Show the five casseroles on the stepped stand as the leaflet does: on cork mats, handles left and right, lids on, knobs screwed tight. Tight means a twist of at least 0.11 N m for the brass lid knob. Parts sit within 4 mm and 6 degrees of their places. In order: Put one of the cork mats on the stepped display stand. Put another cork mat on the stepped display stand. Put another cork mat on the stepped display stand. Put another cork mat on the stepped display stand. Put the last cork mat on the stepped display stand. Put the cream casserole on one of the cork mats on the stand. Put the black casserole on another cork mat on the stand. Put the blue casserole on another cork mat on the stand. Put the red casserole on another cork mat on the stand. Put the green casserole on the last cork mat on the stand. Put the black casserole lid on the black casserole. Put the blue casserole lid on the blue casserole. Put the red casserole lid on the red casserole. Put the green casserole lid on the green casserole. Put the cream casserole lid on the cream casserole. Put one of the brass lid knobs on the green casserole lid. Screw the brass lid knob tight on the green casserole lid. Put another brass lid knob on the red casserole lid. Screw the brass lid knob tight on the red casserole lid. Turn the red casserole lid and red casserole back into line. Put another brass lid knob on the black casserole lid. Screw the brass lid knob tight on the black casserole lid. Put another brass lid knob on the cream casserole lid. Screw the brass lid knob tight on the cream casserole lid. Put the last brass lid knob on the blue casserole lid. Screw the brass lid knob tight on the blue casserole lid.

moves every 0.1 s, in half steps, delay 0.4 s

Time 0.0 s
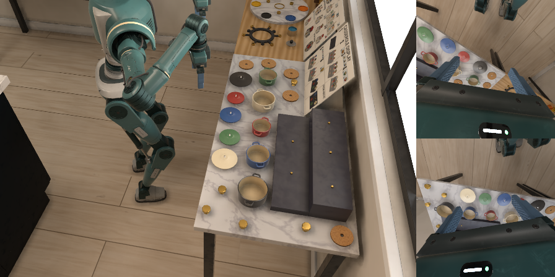C548 R490721520499600500478499598110e446699469 L491717605501600500477500597110e471677677

hold
B501499497
B503497490
B506494480
B510491470
B513488461
B516485452
B518483444
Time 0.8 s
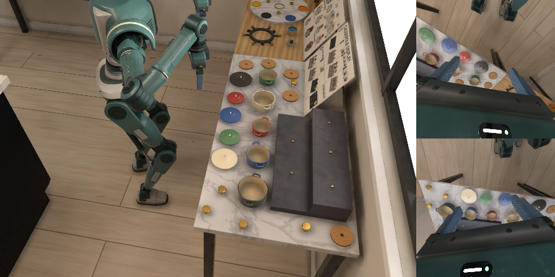C548 R489721517499600500480500598110e445699468 L492716603501600500479501598110e473677676

B519481438
B521479432
B522477427
B523476423
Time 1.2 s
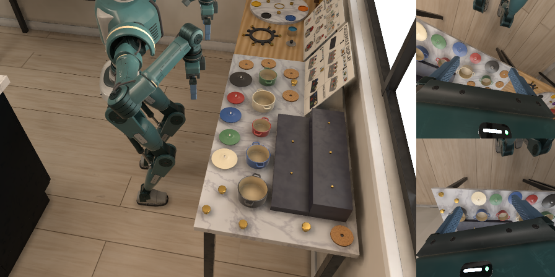C548 R485721502500600500493500600110e436699460 L499717587501600499492501600110e488677663

B524475421
B525475421
B525475422
B523476424
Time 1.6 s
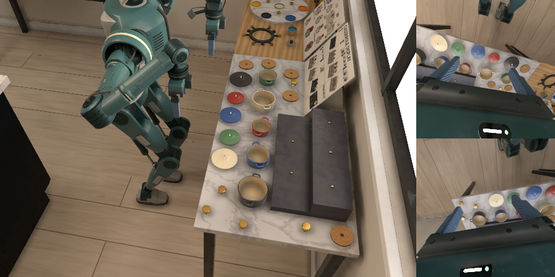C548 R474721479500600501514499599110e417699449 L505717559500600499514501599110e510677637

B522477425
B522478429
B521480435
B518482442
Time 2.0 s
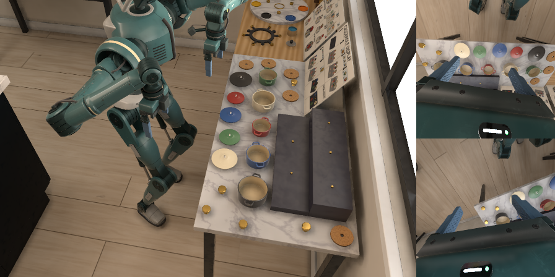C548 R457721456500600501537499593110e394699441 L506717526500600499537500593110e529677601

B516484449
B513487457
B511490466
B508493476
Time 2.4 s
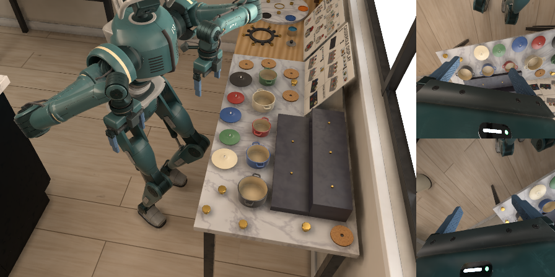C548 R437721440500600501556499583110e371699439 L499717498500600500556500583110e538677565

B505496486
hold
hold
B500500500
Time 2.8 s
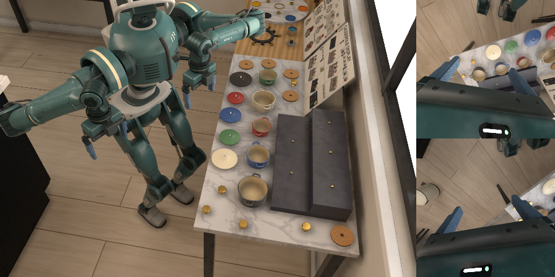C548 R423721433500600501566499575110e357699440 L493717483500600499565500576110e539677543

B506499499
B518496500
B533493500
B546490500
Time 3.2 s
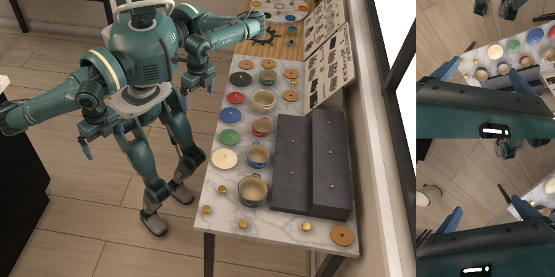C548 R422721433500600501567499574110e355699440 L492716482500600499567500575110e540677539

B553488500
B554488500
B549490500
B539492500
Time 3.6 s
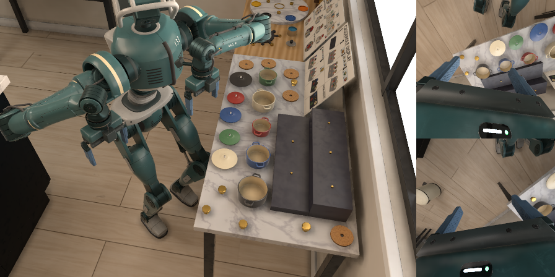C548 R427721425500600500567500574110e359699434 L498716474500600499567501575110e544677533

B526494500
hold
hold
hold
